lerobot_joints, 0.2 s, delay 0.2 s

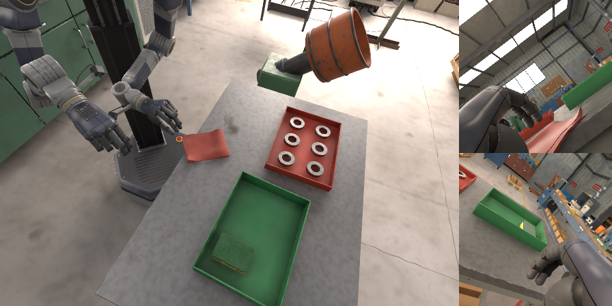R joints 40 18 -56 119 22 -70 -3, 480 -68 983, 29 17 -94, 82 47 34, 28, tips 15 26 124, 23 68 125, 7 68 125, -10 40 66, -21 39 59. L joints 27 -23 -68 86 -115 -80 101, 380 93 885, 66 48 -58, -49 -32 -81, 42, tips 15 -18 124, 23 -76 125, 6 -76 125, -10 -40 66, -22 -39 59. Torso joints 611. Camera 924 19 1511, -50 28 -82, 40 92 7
{"right_j1.pos": 39.9, "right_j2.pos": 17.7, "right_j3.pos": -55.8, "right_j4.pos": 118.6, "right_j5.pos": 22.0, "right_j6.pos": -70.4, "right_j7.pos": -3.1, "right_grip.pos": 29, "right_thumb_x.pos": 15.2, "right_thumb_y.pos": 25.7, "right_thumb_z.pos": 124.3, "right_index_x.pos": 23.5, "right_index_y.pos": 68.3, "right_index_z.pos": 125.1, "right_middle_x.pos": 6.6, "right_middle_y.pos": 68.2, "right_middle_z.pos": 125.0, "right_ring_x.pos": -9.8, "right_ring_y.pos": 40.1, "right_ring_z.pos": 65.8, "right_little_x.pos": -21.0, "right_little_y.pos": 39.0, "right_little_z.pos": 59.4, "left_j1.pos": 26.6, "left_j2.pos": -23.0, "left_j3.pos": -67.6, "left_j4.pos": 86.4, "left_j5.pos": -115.3, "left_j6.pos": -79.8, "left_j7.pos": 101.2, "left_grip.pos": 44, "left_thumb_x.pos": 14.8, "left_thumb_y.pos": -18.2, "left_thumb_z.pos": 124.4, "left_index_x.pos": 23.2, "left_index_y.pos": -75.6, "left_index_z.pos": 125.2, "left_middle_x.pos": 6.3, "left_middle_y.pos": -75.6, "left_middle_z.pos": 125.2, "left_ring_x.pos": -9.6, "left_ring_y.pos": -40.0, "left_ring_z.pos": 65.7, "left_little_x.pos": -21.5, "left_little_y.pos": -38.9, "left_little_z.pos": 59.2, "t1.pos": 611.2}

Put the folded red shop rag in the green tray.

{"right_j1.pos": 40.0, "right_j2.pos": 17.5, "right_j3.pos": -55.8, "right_j4.pos": 118.7, "right_j5.pos": 22.0, "right_j6.pos": -70.3, "right_j7.pos": -3.3, "right_grip.pos": 29, "right_thumb_x.pos": 15.2, "right_thumb_y.pos": 25.3, "right_thumb_z.pos": 123.9, "right_index_x.pos": 23.9, "right_index_y.pos": 68.8, "right_index_z.pos": 125.1, "right_middle_x.pos": 6.7, "right_middle_y.pos": 68.4, "right_middle_z.pos": 124.7, "right_ring_x.pos": -9.8, "right_ring_y.pos": 40.3, "right_ring_z.pos": 65.9, "right_little_x.pos": -20.7, "right_little_y.pos": 38.9, "right_little_z.pos": 59.4, "left_j1.pos": 59.5, "left_j2.pos": -22.8, "left_j3.pos": -92.4, "left_j4.pos": 59.6, "left_j5.pos": -127.0, "left_j6.pos": -97.9, "left_j7.pos": 115.2, "left_grip.pos": 44, "left_thumb_x.pos": 14.9, "left_thumb_y.pos": -17.7, "left_thumb_z.pos": 124.5, "left_index_x.pos": 23.2, "left_index_y.pos": -75.5, "left_index_z.pos": 125.2, "left_middle_x.pos": 6.2, "left_middle_y.pos": -74.9, "left_middle_z.pos": 125.1, "left_ring_x.pos": -9.6, "left_ring_y.pos": -40.1, "left_ring_z.pos": 65.4, "left_little_x.pos": -21.3, "left_little_y.pos": -39.1, "left_little_z.pos": 59.0, "t1.pos": 611.6}
